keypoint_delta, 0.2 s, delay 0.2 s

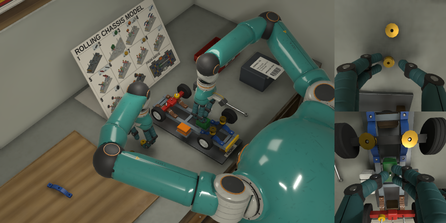R 112 1205 1071, -1 100 0, -62 -1 -79, 5, tips 0 -11 145, 12 10 147, -12 11 146. L -103 1283 1030, 0 100 0, -78 0 62, 29, tips 0 24 146, 12 -22 147, -12 -23 147. Base. Camera 1315, -1 74 67, 100 1 0

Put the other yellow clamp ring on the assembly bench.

R501512501506500507495500494t500495503i500506503m500500500 L500483501497501503504501498t500500500i500500500m500500500 B500500500
